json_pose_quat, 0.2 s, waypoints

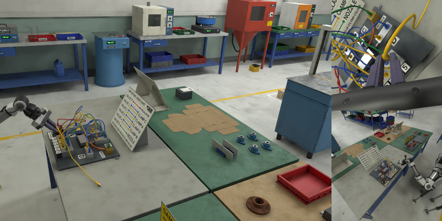R 672 284 211, 67 -6 -74, -46 -82 -35, 12. Base. Camera 686 -1203 1003, 36 83 -43, 93 -37 5
{"arm": {"position": [0.672, 0.284, 0.211], "rotation": [0.082, -0.886, 0.293, -0.351], "gripper": 0.012}, "base": [0.000, 0.000, 0.000]}

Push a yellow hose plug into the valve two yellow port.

{"arm": {"position": [0.652, 0.320, 0.193], "rotation": [0.064, -0.908, 0.221, -0.349], "gripper": 0.001}}
